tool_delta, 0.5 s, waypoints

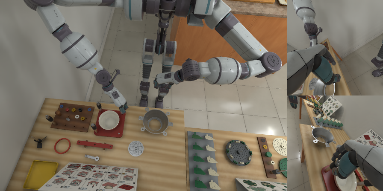R -115 982 479, 0 100 1, 60 1 -80, 23, tips 16 37 152, 35 79 154, 8 81 154. L 143 888 571, -1 100 3, 99 2 -12, 23, tips 21 -28 153, 22 -88 154, 9 -54 93. Base. Camera 1113, 3 87 50, 100 -3 0

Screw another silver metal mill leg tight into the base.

R499501500500501487480t506515496i497490497m500490497 L500500500500500500501t500500500i500500500m500500500 B500500500
